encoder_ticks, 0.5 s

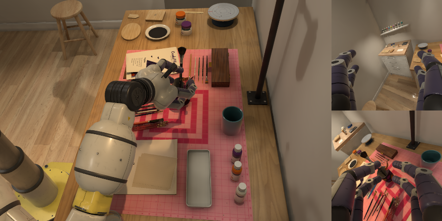R joints 23 58 -17 123 54 -59 135, 777 -413 225, 75 34 -56, 12 -91 -39, 37, tips 29 -31 235, 29 31 234, -29 31 234, -29 -31 234. L joints 7 54 65 130 -101 86 -109, 507 750 630, 99 -7 -14, -12 -91 -41, 202, tips 29 117 235, 29 -117 234, -29 -117 234, -29 117 234. Torso joints 621. Camera 376 -1075 992, 28 58 -77, 84 -53 -9
2314,2705,1850,3443,2659,1377,3586,37,29,-31,235,29,31,234,-29,31,234,-29,-31,234,2125,2662,2790,3526,898,3025,811,202,29,117,235,29,-117,234,-29,-117,234,-29,117,234,621

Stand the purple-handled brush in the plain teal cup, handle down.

2367,2633,1800,3370,2615,1371,3557,28,29,-26,235,29,27,234,-29,27,234,-29,-27,234,2126,2660,2791,3526,900,3025,809,202,29,117,235,29,-117,234,-29,-117,234,-29,117,234,621
